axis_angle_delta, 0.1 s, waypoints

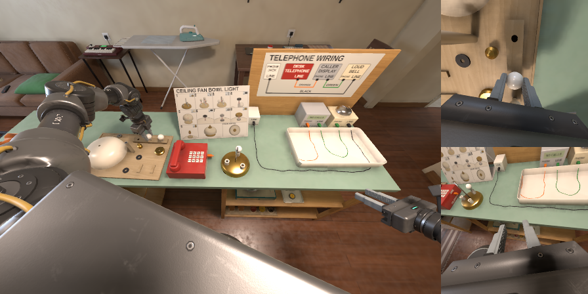R 450 -351 230, 59 50 -64, 64 -77 0, 35. L 496 637 57, 0 0 -100, 100 9 0, 33. Base. Head 22 53. Camera 119 28 709, 56 23 -80, 37 -93 0

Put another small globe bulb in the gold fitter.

right position: 0.0 0.0 0.0
left position: 0.0 0.0 1.5; rotation: -0.27 0.33 -0.90 0.5; gripper: 3.1
